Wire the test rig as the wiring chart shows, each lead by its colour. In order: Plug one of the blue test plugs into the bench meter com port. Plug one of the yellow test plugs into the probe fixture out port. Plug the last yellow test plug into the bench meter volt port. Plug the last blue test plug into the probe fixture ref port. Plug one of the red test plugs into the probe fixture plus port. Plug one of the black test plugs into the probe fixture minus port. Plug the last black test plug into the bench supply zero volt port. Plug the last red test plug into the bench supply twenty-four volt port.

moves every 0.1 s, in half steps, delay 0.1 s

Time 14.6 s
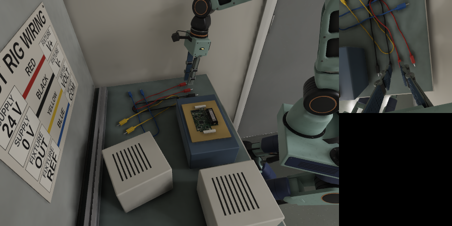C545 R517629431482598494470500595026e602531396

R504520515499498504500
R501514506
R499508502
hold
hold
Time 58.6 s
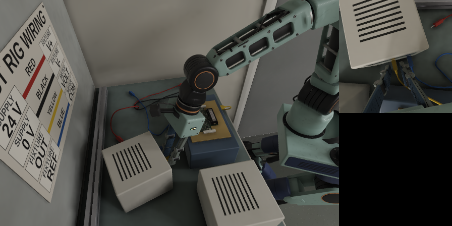C545 R495633339471595486455500589026e594535367

hold
R502492501
R506480502
R510464507500502500500
R513450512500506500500
R503454530500518500504
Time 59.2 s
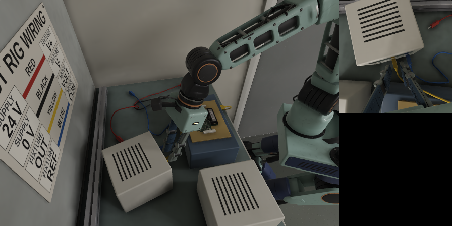C545 R497625340471595486457500590026e598533370

R487474552501536498500
R470492572501548498500
R460504582500550500500
R456508589500550500500
R452510591500548500500
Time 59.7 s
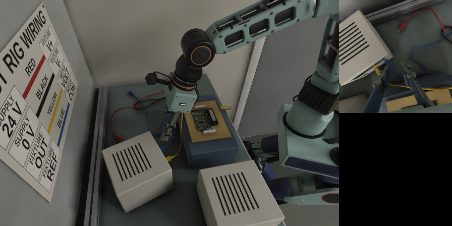C545 R489623360469595499497500600030e595534369

R450508590500548500500
R451508588500546500500e451526482
R452508587502546501500
R451510585502546501500
R450510587502548501500
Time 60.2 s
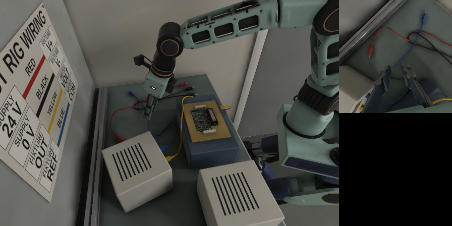C545 R475625384472595513541500591030e581542366

R450510587500548500500
R450508587500546500500
R450510590502546501500
R449510584502546501500
R449510584502548501500
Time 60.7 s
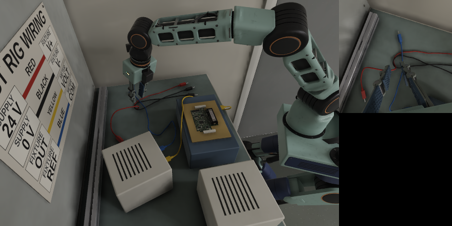C545 R462627408481595524577500564030e560557370

R455514576500544500500
R466516561499538502500
R474514546500530503500
R483514527500518503500
R489512515502508501500
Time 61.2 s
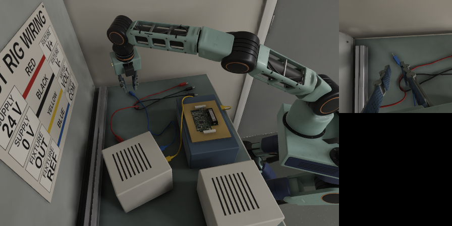C545 R453631423489595529593500536030e546574381

R495508506
R499504502
hold
hold
hold
R502502501500494500497
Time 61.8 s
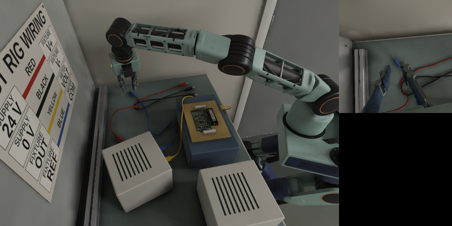C545 R453632424489595529594500535030e545577382

R503504502500484500500
R508506503500470500500
R511510505500458500500
R510520507500460500500
R504530508500470500500
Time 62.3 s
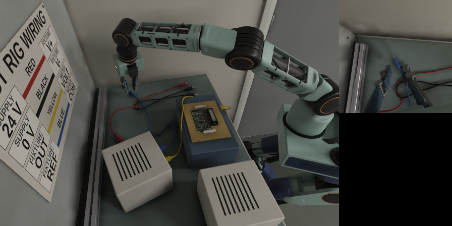C545 R454635425482595526582500557027e551567380

R498530506500484500500
R497524508
R498514503
R499508502500500500473
hold
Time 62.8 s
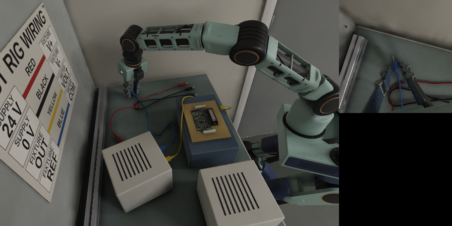C545 R454641427480595524576500565027e551567381

hold
hold
hold
hold
hold
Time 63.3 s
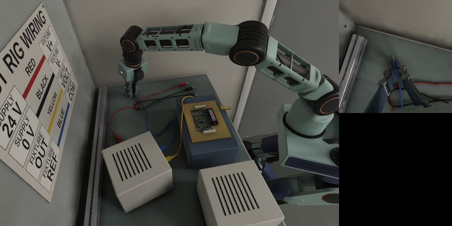C545 R454641427480595524576500565011e550567381

Re495506489
Re494510484
Re494510484
R500492500500498500500
R502482497500496500500
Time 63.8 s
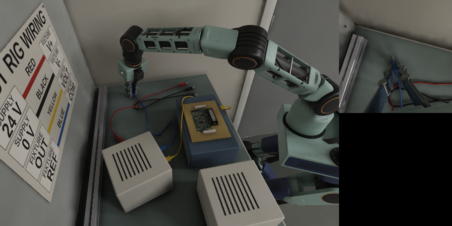C545 R454641427480595524575500566011e550569378

R511474488500488500500
R522470474500476500500
R536468460500464500500
R549468446500456500500
R554468438500452500500
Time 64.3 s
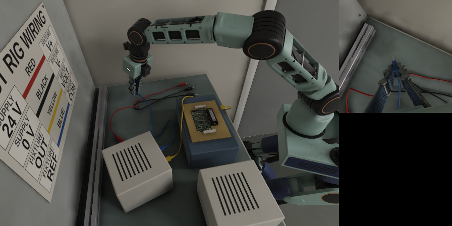C545 R462633418474595517556500583011e561555374

R556470437500452500500
R558472436500452500500
R558472436498452499500
R558470436500452497500
R558470436500450497500
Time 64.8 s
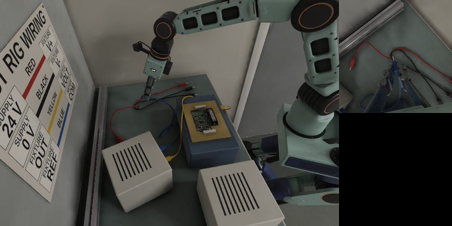C545 R476626403468595505517500599011e579541374

R559472439500450500500
R559472442500450500500
R560472440498450499500
R561474443498450499500
R562474448498448499500
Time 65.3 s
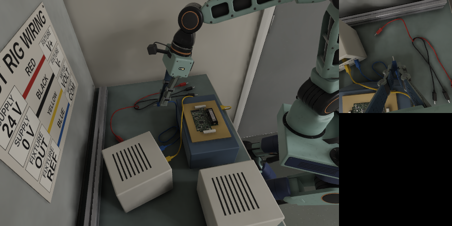C545 R494617384468594489465499594011e601531380

R563474454498446499500
R566476464500444497500
R568478475500444497500
R572480493498450499500
R575482515498460499500
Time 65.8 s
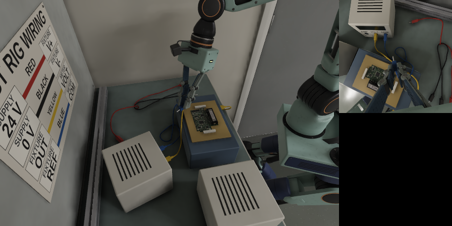C545 R512611376478594475423499564011e614528385

R577484541
R577490568498502499500e572498530
R578498581498514499500
R579508579500520500500
R580520563501528498500
